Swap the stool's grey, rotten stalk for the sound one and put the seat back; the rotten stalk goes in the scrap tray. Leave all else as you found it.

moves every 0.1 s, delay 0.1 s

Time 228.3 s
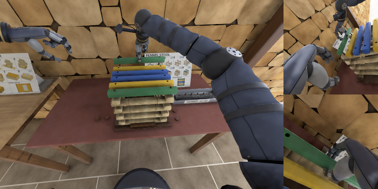C545 R495563391500600500492500600029t515525625i524568626m507569625r490543556l478541551e559534317 L415540353536589527429545447044t515483624i524424625m506424625r490460566l479461559e366544260 E499545

R500518500
R500516500
R500511500t502518495i498491497m499492497
R500505500t501506499i499497499m500497499
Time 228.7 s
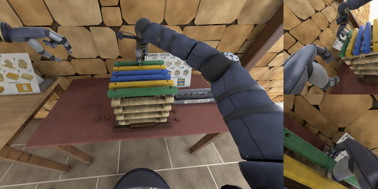C545 R496569391500600500492500600029t515525625i524568626m507569625r490543556l478541551e560538317 L415540353536589527429545447044t515483624i524424625m506424625r490460566l479461559e366544260 E499545

R500502501t500499500i500501500m500501500
Rt500498500i501502500m500502500
Rt500497500i501503500m500503500
Rt500496500i500504500m500504500
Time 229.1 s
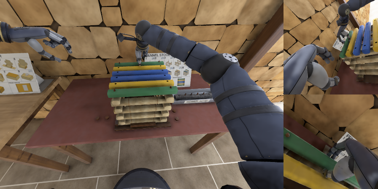C545 R496570391500600500492500600033t515522625i524570625m507571625r490543556l478541551e560538317 L415540353536589527429545447044t515483624i524424625m506424625r490460566l479461559e366544260 E499545

Rt500495500i500505500m500504500r500499502l500500503
Rr500498506l500499503
Ri500501500r500499504l501498506
R500500499t500496500l500499504
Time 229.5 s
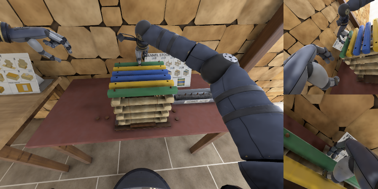C545 R496570391500600500492500600040t515520625i524576625m507575625r490541560l478541554e560538317 L415540353536589527429545447044t515483624i524424625m506424625r490460566l479461559e366544260 E499545

R500494499r500500502l500500503 L501504499
R501485499t500495500i499501500m500501500l500500502 L503508498499499501500
R505473497r500500502 L506514495498497502500
R511465493500498500500t500499500i500501500r500500502 L508519494497495503500
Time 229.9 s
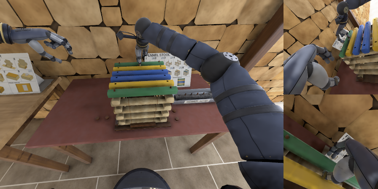C545 R496566391500600500492500600044t515516625i524576625m507575625r490541563l478540558e560535317 L415542352535590527429544445044t515483624i524424625m506424625r490460566l479461559e365545258 E499545

R526472484500494500500t500501500r500500502l501500501e531486494 L511526492496494504500
R539485476500490500500t500502500r500500502 L514531492495493504500
R547496473500489501500 L517533492494493504500
R547501471500489501500r500499501 L517534492494493505500
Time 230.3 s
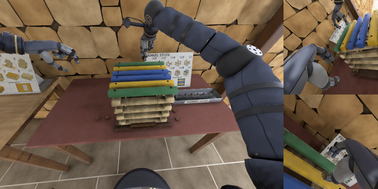C545 R508555384500600500482500598044t515517624i524576625m507576626r490541565l479540559e579533313 L420554349528593524432536436044t515483624i524424625m506424625r490460566l479461559e364547254 E499545

R546503471499489500500r500499501 L515535492494493505500
R545503471499488499500 L514535491495493504500
R545505471499488500500e549511474 L514535491495493504500
R545509470499488500500e548513470 L515534492494492505500
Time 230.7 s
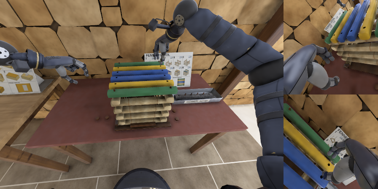C545 R528556371500600501465499594044t515517624i524576625m507576626r490540566l479540559e601538304 L426569345519596518438526426044t515483624i524424625m506424625r490460566l479461559e364549252 E499545

R545516471499487500500e544515468 L515534492494492505500
R544523473499486500500 L515535492495493505500
R539530476499488500500 L514535492495493505500
R534537480500491500500 L514534493494493505500e503499511
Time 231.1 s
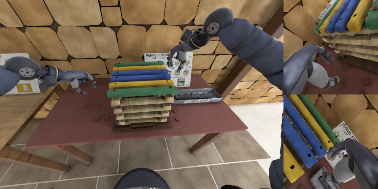C545 R546563359500600501448499585044t515517624i524576625m507576626r490540566l479540559e619545290 L432584341510599511445515418044t515483624i524424625m506424625r490460566l479461559e364550255 E499545

R527543484500495500500 L514535493494493505500e503499513
R522547487499498500500 L513535493494492504500
R514551491 L511537494495493504500
R508553494 L508537495496494504500
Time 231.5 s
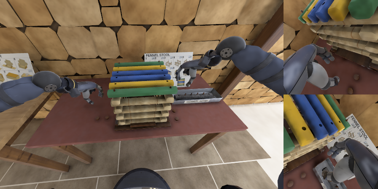C545 R558581353500600500443500582044t515517624i524576625m507576626r490540566l479540559e627554278 L438599338503600503454504411044t515483624i524424625m506424625r490460566l479461559e366551261 E499545

R504554496 L506537497
R502555498 L505538497499499501500
R500555499e501513496 L503538498
R500554500e499512499 L501537499
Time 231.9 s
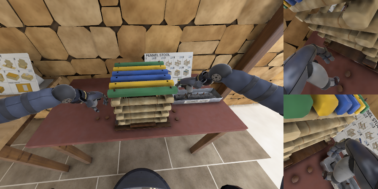C545 R559605352500600500443500582044t515517624i524576625m507576626r490540566l479540559e629560275 L440615337500600500458500409044t515483624i524424625m506424625r490460566l479461559e367555265 E499545

R500551501 L500532500
R500547500 L500526500
R501534500 L500518500
R501521500 L500511500
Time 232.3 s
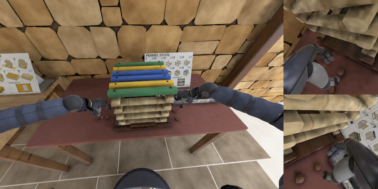C545 R559626351500600499442500582044t515517624i524576625m507576626r490540566l479540559e628566275 L440628336500600500458500409044t515483624i524424625m506424625r490460566l479461559e368559267 E499545

R500510500
hold
R500501500
hold
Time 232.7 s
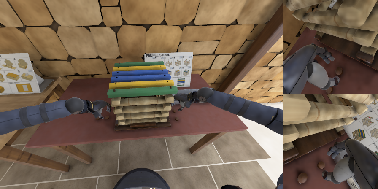C545 R559629352500600500443500582044t515517624i524576625m507576626r490540566l479540559e628567275 L440629337500600500458500409044t515483624i524424625m506424625r490460566l479461559e368560267 E499545

R500502500 L500502500
R499507500 L499507501
R498513500 L499513502e501501503
R498520499 L499520502e503502506
R499523499 L499523502e504507506
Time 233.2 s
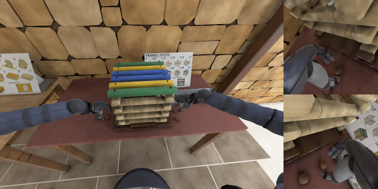C545 R559634352500600500443500582044t515517624i524576625m507576626r490540566l479540559e627569276 L440634337500600500458500409044t515483624i524424625m506424625r490460566l479461559e369560268 E499545

R500519500 L500519500
R500512500t500504500i500496500m500495500 L499512499t500496500i500504500m500504500
R500506500t500512500i500488500m500488500 Lt500488500i500512500m500512500
R500502500t500512500i500488500m500487500 L500502500i500512500m500512500
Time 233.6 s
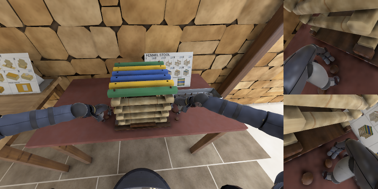C545 R559640352500600500443500582034t515522625i524571626m507571626r490540566l479540559e626571276 L440640337500600500458500409035t515479624i524429626m506429625r490460566l479461559e370563269 E499545

R500500500t500512500i500487500m500487500 Lt500489500i499513500m500512500
Rt500509500i500494500m500494500 Lt500490500i499506500m500505500
Rt500499499i500494499m500500499 Lt500499500i500501500
Rt500506498i499498499m499496498 Lt501496498i499503498m500502498
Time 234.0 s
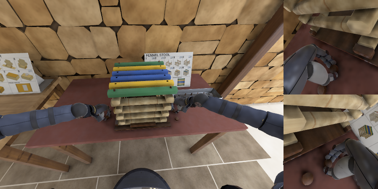C545 R559639352500600500443500582019t515529625i525561626m507562626r490540566l479540559e626571276 L440639337500600500458500409018t515471625i524437626m507437626r490460566l479461559e370563269 E499545

Rt501511496i498496498m499493497r500500497l500500498 Lt501491497i499506498m500505498r500500497l500500498
R500500500t502517495i498495498m499492497 L500500500t502486495i499508497m499506497l501500497
R500496500i499494498r500500497l501500497 L500496499i499507498r500500497
R500491500i499493498r500500497 L500491499t501486496i499508498m500506498r500500497l501499498
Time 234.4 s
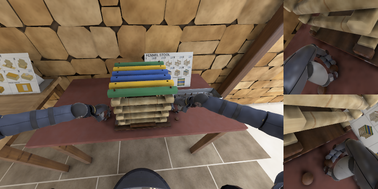C545 R559639352500600500443500582016t516530624i523562625m506561625r490540563l479540557e626571276 L440639337500600500458500409016t515470624i524439625m506439625r490460563l479460557e370562269 E499545

R500484500t501514496r500500497l501500498 L500484500r500500497l500500498
R500479500i499492498r500500497l500500498 L500478500r500500497l500500498
R500481500 L500481500
R500488499t500514496r500501497l500500498 L500488500r500499497l500499498
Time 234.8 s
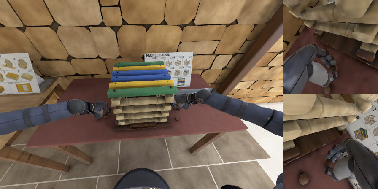C545 R559631352500600500443500582016t516530624i524561626m506561625r490540560l479540554e627568275 L440631337500600500458500409016t515470624i524439625m507438625r491460560l479460554e369559267 E499545

R500494500 L500495500
hold
Rr499501498l500501499 Lr499499498l500499498
hold
R500500500 L500500500
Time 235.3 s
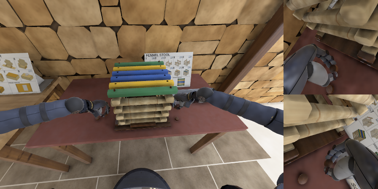C545 R559629352500600500443500582016t515530624i524561626m506561625r490541557l479541552e628567275 L440629337500600500458500409016t515470624i524439625m507438625r490459556l478458551e368559267 E499545

R500494500r500502499l500501499 L500494500r500498499
R500485500e502490500 L500485500
R500470500 L500472499
R500456500 L500460499
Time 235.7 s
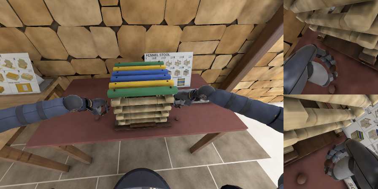C545 R559622352500600500443500582016t515530624i524561626m506561625r490543556l478542551e628564275 L440622337500600500458500409016t515470624i524439625m507438625r490457556l478458551e368557266 E499545

R500449499 L500451500
R500446499e501493500 L499447500e498482496
R500445501e500483503 L499446500e500481497
R499446502 L501446500e501482500
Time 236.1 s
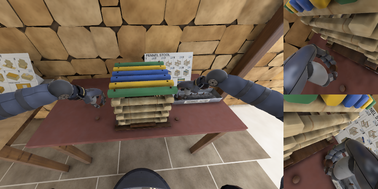C545 R559599352500600500443500582016t515530624i524561626m506561625r490543556l478542551e629558275 L440600337500600501458500409016t515470624i524439625m507438625r490457556l478458551e367550264 E499545

R498444505 L503447499
R494446507 L506446498
R490448513 L511448497
R486451518500501500500e481479527 L515451495499499500500
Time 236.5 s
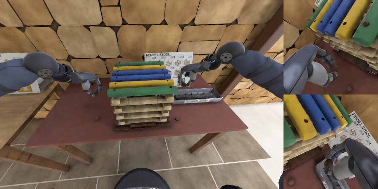C545 R556574355500600500443500582016t515530624i524561626m506561625r490543556l478542551e625550282 L442576336500600500458500409016t515470624i524439625m507438625r490457556l478458551e368542266 E499545

R482458524500505500500 L519459493499496500500
R478466529500511500500 L523466492500491500500
R475474533500515500500 L524475492500486500500
R472480537500518500500 L524481492500483500500
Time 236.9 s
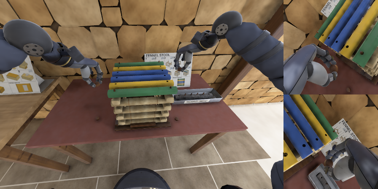C545 R547559367499600499455500589016t515530624i524561626m506561625r490543556l478542551e613542296 L452561333500600500469500405016t515470624i524439625m507438625r490457556l478458551e374534274 E499545

R469488540501519499500 L525487491500482500500
R467493543501518499500e453482529 L528490490500482500500
R467497543501517500500 L529494489500482500500
R470501539501515500500 L528497489500484500500t502487497m499507497e529475519
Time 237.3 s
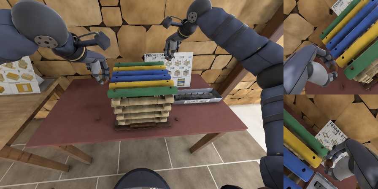C545 R533554385500600499480501598016t515530624i524561626m506561625r490543556l478542551e593535308 L463556329500600500496500400016t515470624i524439625m507438625r490457556l478458551e385523284 E499545

R478503529501511500500 L521499491500489500500e523480512
R487502518501507500500 L513500494500493500500
R494501509 L506501497
hold
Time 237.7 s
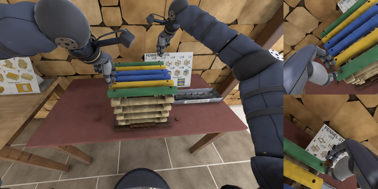C545 R527555394500600499491501600016t515530624i524561626m506561625r490543556l478542551e580533313 L470555326500600500508500400016t515470624i524439625m506439625r490457556l478458551e392517288 E499545

R500502500501500500500 L501501500
hold
Rt501513496i498492497
hold
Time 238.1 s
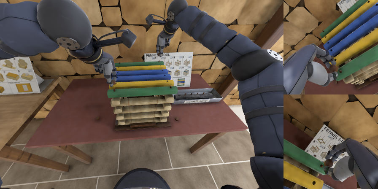C545 R526555394500600500491500600016t515530624i524561625m506561625r490543556l478542551e581533313 L470555326500600500508500400016t515470624i524439625m506439625r490457556l478458551e392517288 E499545

R500505500 L500505499
R500510500 L500510499
R500515501 L500515500
R500517501 L500517500
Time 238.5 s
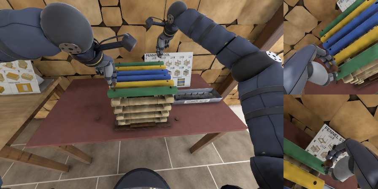C545 R526558394500600500491500600016t515530624i524560625m506561625r490543556l478542551e581535313 L470559326500600500508500400016t515470624i524439625m506439625r490457556l478458551e392519289 E499545

R499515500 L500515500
R499512499 L500511499500499500500
R500509500 L500509499
R501507500 L500507500
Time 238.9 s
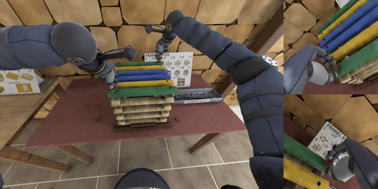C545 R526564394500600500491500600016t515530624i524560625m506561625r490543556l478542551e582538313 L470564326500600500509500400016t515470624i524439625m506439625r490457556l478458551e392521290 E499545

L500504500
hold
hold
hold
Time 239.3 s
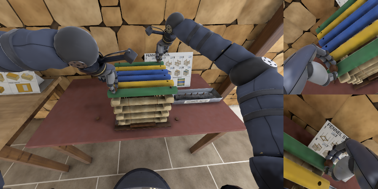C545 R526564394500600500491500600016t515530624i524560625m506560625r490543556l478542551e583538313 L470564326500600500509500400016t515470624i524439625m506439625r490457556l478458551e392521290 E499545

Rt500511497i499494498m501496498 Lt500490497i499506498m500504498
R500500500t500504499i500498499m500498499 L501500500t500497499i500502499m500502499
R500499500t500499500i500501500m500501500 L501499500t500501500i500499500m500499500
R500497500t500498500i500502500m499502500 L500497500t501502500i500498500m500498500
R501494499t500497500i500503500m500503500 L500494500t501503500i500497500m500497500
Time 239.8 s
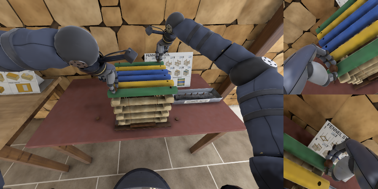C545 R526564394500600500491500600019t515528624i524561625m506562625r490543556l478542551e583538313 L470564326500600500509500400019t515472624i525438626m506437625r490457556l478458551e392521290 E499545

R501492500t500496500i500504500m500504500 L501492500t500504500i500496500m500496500
R501492505t500494500i500508500m500508500r500498504l500499501 L500492505t500506500i499492500m500493500r500502504l501502502
R500494510t501497500m500507500r500499503l501498505 L499494511t500503500r500501504l501502505
R499498515m501504500r500498507l500499504 L498498515r500502507l500501504
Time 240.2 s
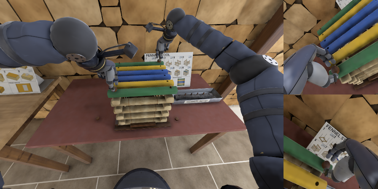C545 R527560395500600500491500600030t514523624i524568625m505569625r490542558l478541552e580536314 L470560328500600500509500400030t515477624i524431625m506431625r490458558l479460552e392520290 E499545

R498501517r500500504l500499503 L498502516l500501503
R500505511i500501500r500500504l500500502 L498505511r500500503
R500508504r500500502 L499508504r500500502l500500502
R501510500r500500502l501500502 L500509500r500500502l500500502
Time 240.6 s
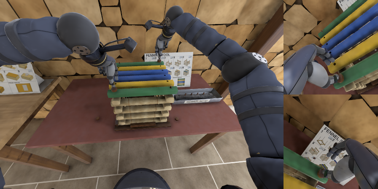C545 R526561401500600500491500600033t515523624i524571625m506571625r490541563l478540556e576537315 L469561333500600500509500400033t515477624i524429625m506429625r490459563l479461556e393522291 E499545

R501512500e504501499 L500512499r500500502
R500513501t499499501r500499501l500500502e504502499 L500512501t499501501l500500502e499501500
R500512502r500499501 Lt499503501r500500501l501500502
R501507503t499496501r500499501 L500507502
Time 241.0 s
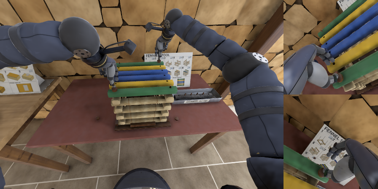C545 R526562401499600501491499600030t515526624i524571625m506571625r490541565l478540558e576537316 L470562333501600501509500400030t515475624i524429625m506429625r490459566l478461559e392522292 E499545

R501502502 L500501501t500504501
R500498497t499495501l501499501 L500498496t500505501
R501496489t499496501 L501496489
R502497483 L502497483
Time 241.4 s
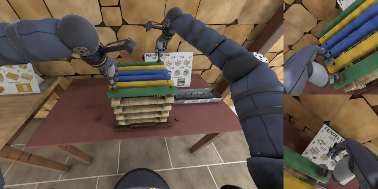C545 R526561399500600500491500600034t515522625i524571625m506571625r490540566l479539560e578536314 L470561331500600499509499400034t515478625i524429625m506429625r490459566l479461560e392520289 E499545

R501501482t500501500 L502501482t500499500
R501508490 L501507490
R500512498 L500511498
R500513501 L500513501
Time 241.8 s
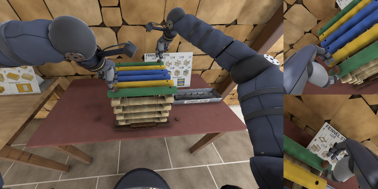C545 R527562394500600500491500600034t515522625i524571625m506571625r490540566l479539560e583538313 L470562326500600500509500400034t515478625i524429625m506429625r490459566l479461560e392521290 E499545

R499510500t500506499i500497500m500496500 L500511500t500495500i500504500m500503501
R500506499t500507499i500496500m500495500 L500506499t500494500i500505500m500504501
Rt500506500i500496500m500495500 L500503499t500494500i500505500m500505500
R500502500t500504500i500496500m500495500 L500502500t500495500i500505500m500506500
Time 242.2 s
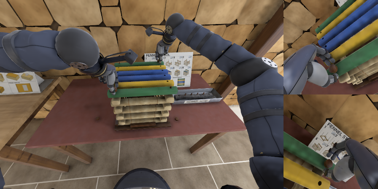C545 R527565394500600500491500600025t515527624i524568625m506567625r490540566l479539560e583539313 L470565326500600500509500400026t515473625i524433626m506432626r490459566l479461560e392522290 E499545

Rt500503500i500496500m500495500 Lt500495500i500505500m500506500
Rt500499500i500496500m500495500 Lt500495500i500506500m500506500
Ri500496500m500495500 Lt500500499i500506500m500501500
Ri500496500m500500499 Lt500496498i500502499m500503498
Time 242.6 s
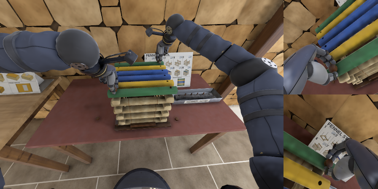C545 R527565394500600500491500600020t515528625i524563625m507562626r490540566l479539560e583539313 L470565326500600500509500400017t515470625i524438626m506437626r490459566l479461560e392522290 E499545

Ri500495500 Lt500494498r500500498l500500498
R500500499t500502500i499500500m500498499 L500500499r500500497
R500498499t501505499i499499499m500496499r500501498l500501498 L500498499l500500497
R500497500r500500497l500500498 L500497500r500500497
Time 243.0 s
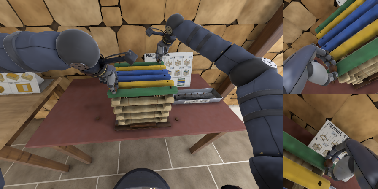C545 R527565394500600500491500600019t515528625i524562626m507562625r490540566l479539560e583539313 L470565326500600500509500400017t515470624i524438625m506437625r490460564l479461558e392522290 E499545

R500497500r500500497l500500497 L500497500
R500497499t500504499r500500497l500500498 L500497500l500499499
Rl500501498
Rr500501499
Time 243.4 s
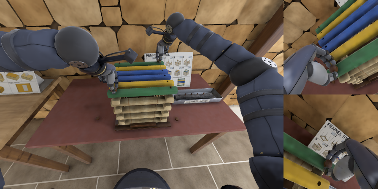C545 R527564394500600500491500600019t515528624i524561625m507561625r490540562l479539556e583538313 L470564326500600500509500400018t515471624i524438625m506437625r490460562l479460556e392522290 E499545

hold
Rt500503499i500499500m500497499 L500500499t500496499m500502499
R500499499t500501500m500499500 Lt500499500i500501500m500501500
R500498499t500499500i500501500m500501500r500499500 L500499499t500501500i500499500m500499500
R500495499t500498500i500502500m500502500 L500498499t500502500i500498500m500498500
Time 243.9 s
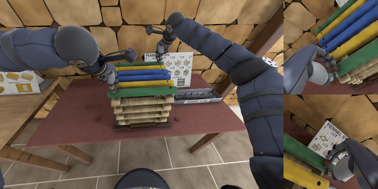C545 R527564394500600500491500600020t515527625i524562625m507562626r490541562l479540556e583538313 L470564326500600500509500400019t515471625i524437625m506437626r490459562l479460556e392521290 E499545

R501491498t500496500i500504500m500503500 L500495499t500503500i500496500m500497500
R504483491t500495500i500506500m500507500l500500501 L498486500t500505500i500495500m500496500e499491494
R510478482t500496500i500508500m500509500r500500502l500500502e514487492 L493478502t500506500i500493500m500493500r500500502l500500502
R517485468e529492486 L477483504
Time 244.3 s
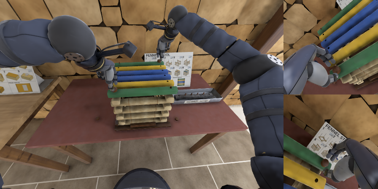C545 R529557390500600500491500600031t515523625i524568625m507569626r490540562l478540557e586535311 L469558326500600500509500400030t515476625i524432625m506432626r490460562l479460556e391518288 E499545

R523496457m500503500r500500503l500500502e540499481 L462493506r500500502
R524501453 L454501509r500500502l500500501
R524502452t500497500i500503500m499503499r500500502 L453507510t500502500i499497500m500497500r500500502l500500501
R526505452t500496500i500504500m499504499l501499501 L454514509t500504500i499495500m500496500r500500502
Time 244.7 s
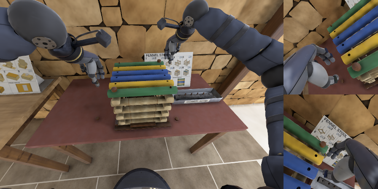C545 R539555371500600501491499600037t515521624i524572625m507573626r490540565l478540558e604536302 L451557330500600500509500400036t515479625i524428625m506427626r490460565l478460558e378526277 E499545

R527509453i500504500 L457519508
R525515454 L461525507i500498500l501501501
R523522455t500499500e533511467 L464530507
R521530459e531512465 L469536506
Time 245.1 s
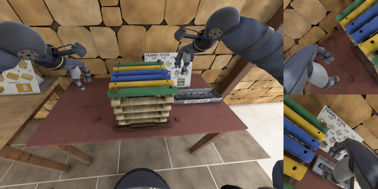C545 R550561351500600501491499600043t515518624i524576625m506576625r491540566l479539559e619540289 L433567333500600500509500400043t515482625i523424625m506424626r490460566l479461559e369537265 E499545

R519537464 L474540504
R516544472 L481544504
R513548479 L486546504
R509551486 L491548503
